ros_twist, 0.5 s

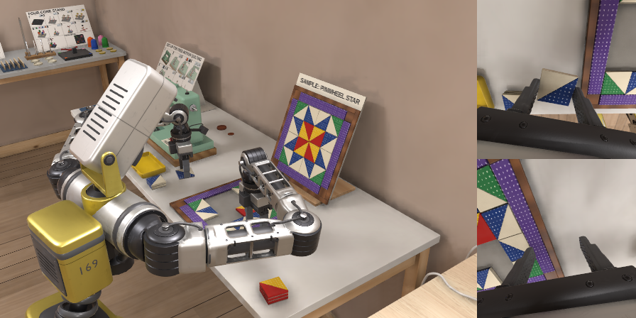R 426 -115 848, 1 0 -100, -29 -96 0, 74. L 474 276 861, 0 0 -100, -44 -90 0, 55. Base. Camera -389 -931 1658, 60 65 -46, 72 -70 -4

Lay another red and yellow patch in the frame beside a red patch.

right_twist: {linear: {x: -0.149, y: -0.213, z: -0.008}, angular: {x: 0.00, y: 0.00, z: -0.13}}
right_gripper: {position: 0.074}
left_twist: {linear: {x: 0.073, y: -0.168, z: -0.015}, angular: {x: 0.01, y: -0.01, z: 2.05}}
left_gripper: {position: 0.049}
cmd_vel: {linear: {x: 0.000, y: 0.000}, angular: {z: 0.000}}
